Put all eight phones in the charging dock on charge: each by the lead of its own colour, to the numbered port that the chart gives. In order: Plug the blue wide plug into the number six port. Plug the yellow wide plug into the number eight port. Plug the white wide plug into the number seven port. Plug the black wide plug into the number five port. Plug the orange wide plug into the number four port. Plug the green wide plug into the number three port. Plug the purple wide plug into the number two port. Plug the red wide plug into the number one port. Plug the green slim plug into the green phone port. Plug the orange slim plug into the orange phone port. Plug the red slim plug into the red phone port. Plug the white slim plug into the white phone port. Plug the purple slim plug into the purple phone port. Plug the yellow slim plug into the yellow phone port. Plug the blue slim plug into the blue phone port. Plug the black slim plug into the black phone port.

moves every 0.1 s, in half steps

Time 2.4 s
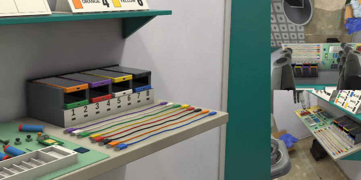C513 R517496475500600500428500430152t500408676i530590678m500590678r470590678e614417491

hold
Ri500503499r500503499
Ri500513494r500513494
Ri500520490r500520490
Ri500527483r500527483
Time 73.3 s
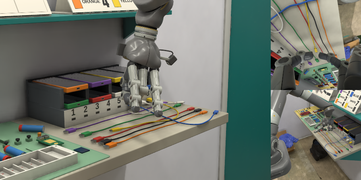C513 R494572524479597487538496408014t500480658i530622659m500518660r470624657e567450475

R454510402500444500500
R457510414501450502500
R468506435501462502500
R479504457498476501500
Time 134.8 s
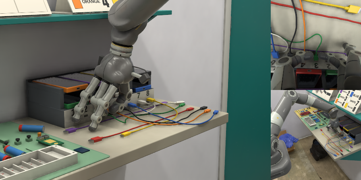C513 R479583545478597509442495419014t500480658i530595676m500517661r470595676e554470476

R503502492499506503500t500499500i500510495r500510495
R498506494499506503500i500519490r500519490
Ri500519488m500500499r500519488
R499502498500502500500i500514490r500514490
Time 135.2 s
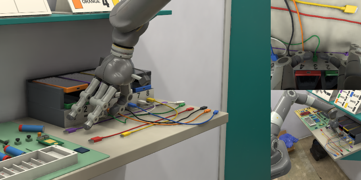C513 R479584544477597509440493421016t500479658i530613667m500518661r470613666e554470474

Rt500501500i500505496r500509492
Rt500501499i500506495r500508493
Rt500505499i500511490m500496500r500510491
Rm500495500
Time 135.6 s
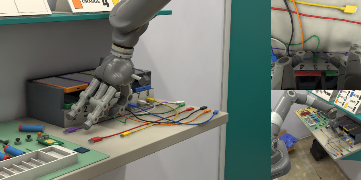C513 R479584544477597509439493421012t500481658i530617664m500516660r470617663e554470474

Rt500505500m500495500
Rt500504500m500495500
Rt500504500m500495500
Rt500504500m500495500
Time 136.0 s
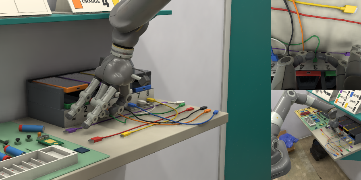C513 R479584544477597509439493421001t500486658i530619662m500510660r470619662e554470474

Rt500504500m500495500
Rt500499500m500495500
Rm500495500
R497498503t500502499i500505496m500497498r500505496
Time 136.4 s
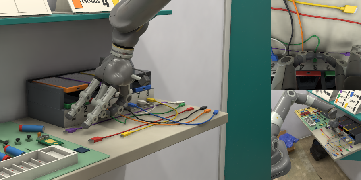C513 R479584544477597509439493421000t500485658i530619662m500506661r470619662e554470474

R494496507i500503497r500503497
R491498508i500501499r500501499
R489498509
R488496512
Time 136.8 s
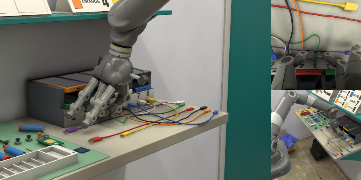C513 R478583545478597509439494421000t500487658i530617663m500508661r470617663e554471475

R486498513
R488498512
R486498513i500502498r500502498
hold
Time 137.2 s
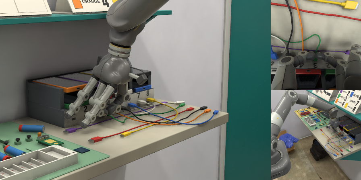C513 R478583545478597509439494421000t500487658i530616664m500508660r470616664e554472476

hold
R492498508
R499498503
R501500502
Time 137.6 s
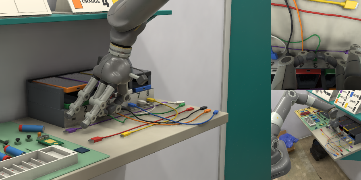C513 R478583545477597509439493421000t500487658i530615665m500509661r470615665e554471475

hold
hold
Ri500505496r500505496
R501498502t500498500m500501499
R504498498t500490500i500509493m500511499r500509493
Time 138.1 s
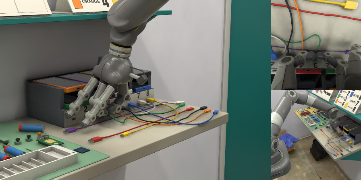C513 R478583545477597509439493421000t500486658i530617664m500510661r470617664e554471475

R507492495t500484501i500509492m500517499r500509492
R517476484t500486500i500505495m500516500r500505495
R529458472500496500500i500503497r500503497
R533446460501480497500
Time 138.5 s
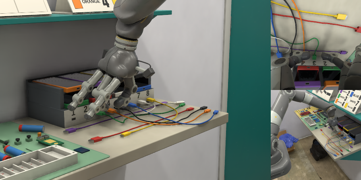C513 R481578542477597509440493420030t500473658i530624658m500526660r470624658e557465471

R527444456501458491500m500501500
R511458460501438487500
R499474468502424484500
R494482470502418484500
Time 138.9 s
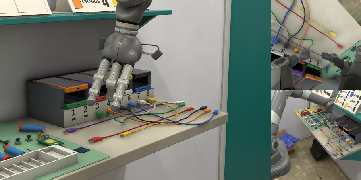C513 R485568533482598501480498402033t500471658i530624657m500527660r470625657e562457471

R491482469500418485500
R489482470502420484500
R486486471504420485500
R483492475505420487500
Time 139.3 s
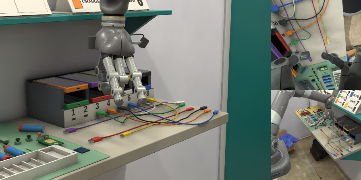C513 R482564525497600497550499413033t500471658i530624657m500527660r470625657e560459475

R480496478506422489500
R476504480507422491500
R471508482508422492500
R468512487510424493500
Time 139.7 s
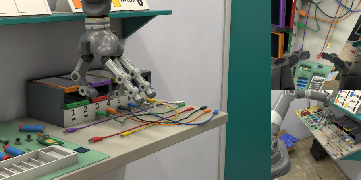C513 R476565521505600503591497458033t500471658i530624657m500527660r470625657e557464476

R467514488511426495500
R463518490512426497500
R462522492513426499500
R461524495513426501500
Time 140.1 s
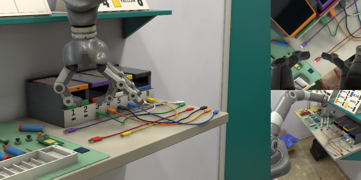C513 R469569519503599513600496508033t500471658i530624657m500527660r470625657e554471474

R457526497513428501500
R458528498513432501500
R461528501512436503500
R470520500509450505500
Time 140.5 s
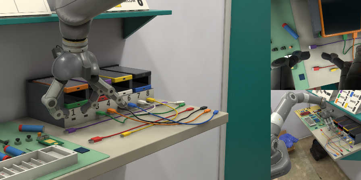C513 R459576519492597522578492562033t500471658i530624657m500527660r470625657e552476472

R480514500506468504500
R489508500503484503500
hold
hold
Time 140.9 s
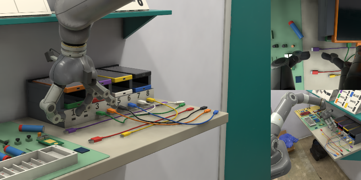C513 R457577519489597523571491570033t500471658i530624657m500527660r470625657e552477472

hold
hold
R497518503
R494534507499502498500
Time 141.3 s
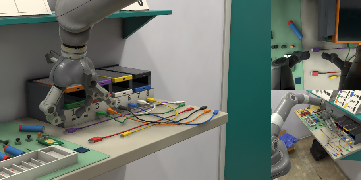C513 R457580519489597523571491570033t500471658i530624657m500527660r470625657e552478472

R494540507
R497532503
R503520501
R503510501
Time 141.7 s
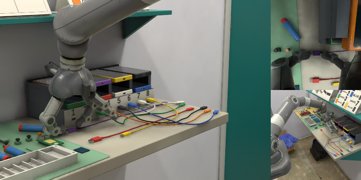C513 R456586520490597523571491569033t500471658i530624657m500527660r470625657e550483473

R500504500
hold
hold
Rt500506500m500495500
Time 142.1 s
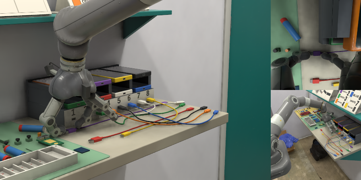C513 R456586520490597523571491569033t500471658i530624657m500527660r470625657e550483473

hold
Rm500495500
Rt500499500m500495500
Rt500500499i500499501m500498499r500499501
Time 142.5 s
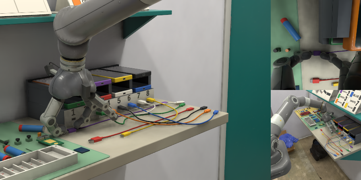C513 R456586520490597523571491569025t500474659i530624657m500523660r470625657e550483473

Rt500502498i500494505m500495498r500494505
Ri500493506r500493506
Ri500492506r500492506
Ri500492506r500492506
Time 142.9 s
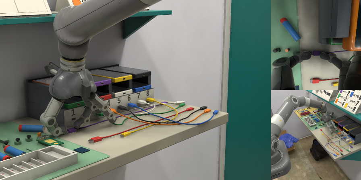C513 R456586520490597523571491569025t500474658i530619662m500522660r470617663e550483473

Rt500503499i500492506r500492506
R500498500i500492506r500493505
R500492500i500492505r500492505
R499484503i500492505
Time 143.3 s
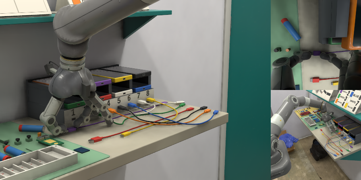C513 R456585520490597523571491569025t500474658i530609668m500522660r470608669e550483473

R500474500
R500476500
R500488500
hold
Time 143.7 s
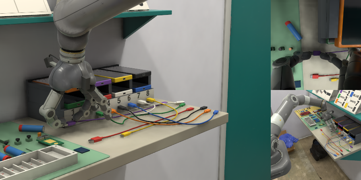C513 R456581520490597523571491569025t500474658i530606670m500522660r470606670e551481473

hold
hold
R515498494497494499500
R532498488494486496500
R550496481492476492500
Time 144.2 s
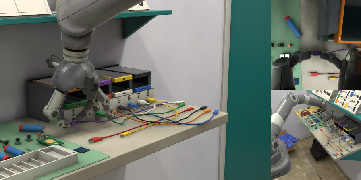C513 R459581519490597520568492573025t500474658i530606670m500522660r470606670e552477472

R563498475490468491500
R568502475487466490500
R562506478488468488500
R538516488492480491500
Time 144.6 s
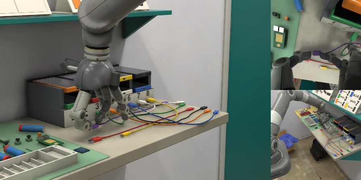C513 R472581514492599511549494587025t500474658i530606670m500522660r470606670e557464473

R515526496496492495500
R504520498
R502508499
hold
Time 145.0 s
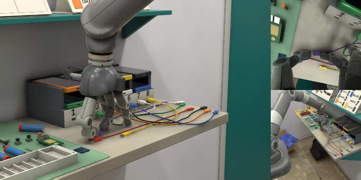C513 R475585513494599508543495590025t500474658i530607670m500522660r470606670e557465473

R501502502
hold
hold
hold
Rt500502499i500504498m500498499r500504497
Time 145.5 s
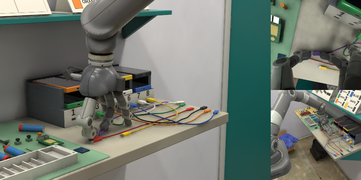C513 R475586513495599508543495590025t500474658i530607670m500522660r470606670e557466473

Rt500499499i500512492m500502499r500512492
Rt500497500i500517488m500505500r500518487
Rt500496500i500515488m500506500
Ri500511490
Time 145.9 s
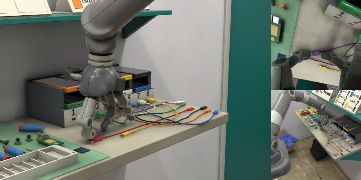C513 R475586513495600508543495590032t500471658i530623658m500527660r470623658e557466474

Ri500504496m500502500
Rt500498500i500501500
hold
R500498500i500498502
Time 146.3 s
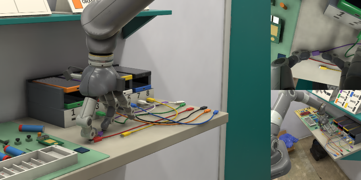C513 R475586513495600508543495590035t500470657i530626656m500528660r470624657e557466474

R500492500
R500472500500506500500
R500456500499514498500t500501500i500502498
R501466502494536496500
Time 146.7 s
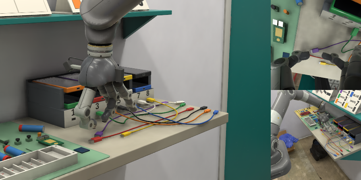C513 R475580513495600508548495588035t500469658i530622659m500528660r470624657e558463473

R502486504491560493500
R501494508488572492500i500503497e487522525
R501492506488574492500e489518531
R503490507486574493500
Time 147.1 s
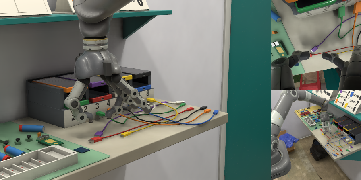C513 R476577514504600499589497546034t500470658i530622659m500528660r470624657e556467477

R503492507485574496500
R503492507486574497500
R503490507486572497500
R505490507487566499500
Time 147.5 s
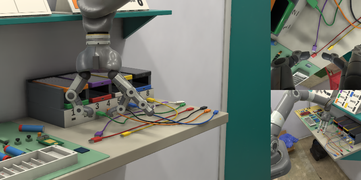C513 R477575515502599487600497491034t500470658i530622659m500528660r470624657e556467482

R505492507487560501500
R504494505490546502500
R502496504494528501500
R501498502497514499500
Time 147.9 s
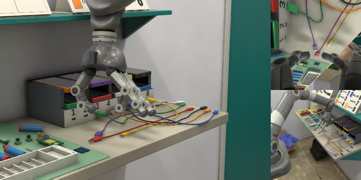C513 R477574516496598481592496461034t500470658i530622659m500528660r470624657e557464484

hold
R500500500500500500500
hold
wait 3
R500512500501500502500t500505500i500502498m500495500
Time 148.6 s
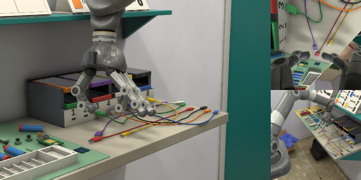C513 R477574516496598481592496460034t500470658i530622659m500528660r470624657e557464484

R500526500
R501540502501500502500m500495500
R499546503t500503500i500503497m500495500
R501542502501500502500m500495500
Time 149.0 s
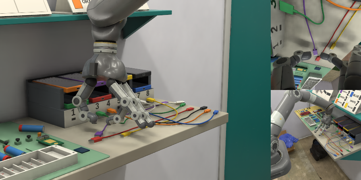C513 R477581516495598482592498460025t500475658i530621660m500523660r470624657e555468484

R500528500t500503500
R502516499t500503500
R500508500t500500499m500498499
Rt500501499i500500499m500496499r500494505
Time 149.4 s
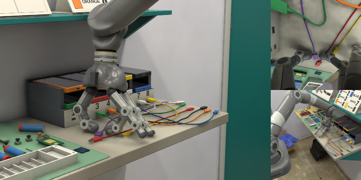C513 R477587516494598482592498460018t500477658i530621660m500518660r470624657e554470484

R500502500t500501499i500497502r500493506
Ri500496503m500497499r500492506
Rt500502501i500505495m500503501r500505496
Rt500504501m500498501
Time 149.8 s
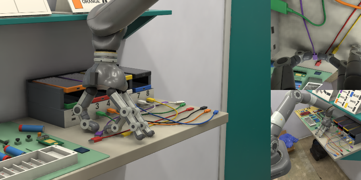C513 R477587516495598482592497460014t500478657i530618662m500515659r470617663e554470484

Rt500505500m500497501
Rt500505500
R500500500t500505500m500495500
Rt500500499i500504497m500498499r500499501
